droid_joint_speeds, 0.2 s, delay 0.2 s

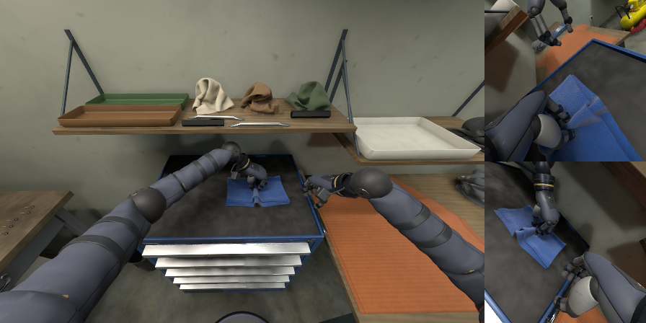R joints 25 55 -24 128 48 -81 29, 471 -243 1063, 0 -1 -100, 96 30 0, 37, tips 15 21 124, 21 73 126, 4 73 125, -13 73 122, -28 75 109. L joints 63 7 -66 58 85 -66 -50, 585 -64 980, 0 0 -100, -1 100 0, 9, tips 15 -30 126, 21 -54 127, 4 -54 126, -13 -48 122, -28 -50 110. Torso joints 815. Base. Head 0 41. Camera 133 0 1534, 75 0 -66, 0 -100 0

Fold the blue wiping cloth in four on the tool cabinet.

[-0.01, 0.01, 0.00, 0.01, 0.00, 0.00, 0.00, 0.61, 0.000, 0.000, 0.000, 0.000, 0.000, 0.000, 0.000, 0.000, 0.000, 0.000, 0.000, 0.000, 0.000, 0.000, 0.000, -0.02, 0.08, -0.01, 0.21, -0.03, -0.01, 0.13, 1.00, 0.009, -0.056, -0.024, -0.006, 0.038, -0.017, -0.001, 0.016, -0.011, 0.000, 0.000, 0.000, 0.000, 0.000, 0.000, 0.000, 0.000, 0.000, 0.00, 0.00, 0.00]
